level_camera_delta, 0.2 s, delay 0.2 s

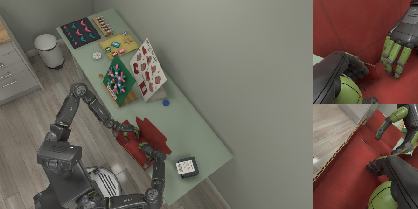R 69 1578 440, -1 100 2, -70 -2 71, 96, tips 16 -9 123, 22 106 124, 4 107 125, -13 107 122, -28 105 102. L -23 1544 544, 31 88 -36, -91 17 -38, 48, tips 15 -15 125, 21 -78 125, 4 -78 125, -12 -79 121, -27 -81 109. Base. Camera 2444, 9 88 47, 100 -10 0

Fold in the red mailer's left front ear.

R502512498496501497489t500502501i500499501m496493503r500500500l500500500 L476481518509506501501t500500500i500500500m500499500r500499500l500499500 B500500500
